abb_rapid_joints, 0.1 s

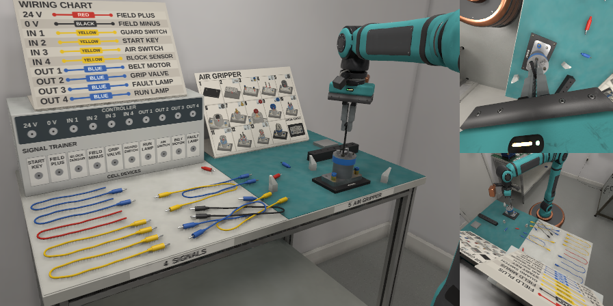R joints 1 -8 104 0 84 36, 572 -8 180, 0 -1 -100, 59 81 0, 4. Base. Camera -397 497 485, 92 -17 -35, -17 -98 2
MoveAbsJ [0.7,-8.4,104.1,-0.5,83.9,35.5], vmax, fine, tool0;
g_MoveTo 4.3;
Set_base [0.0,0.0,0.0];

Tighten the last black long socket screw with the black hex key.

MoveAbsJ [0.8,-8.5,104.2,-0.2,83.5,-0.1], vmax, fine, tool0;
g_MoveTo 0.5;
Set_base [0.0,-0.1,0.0];
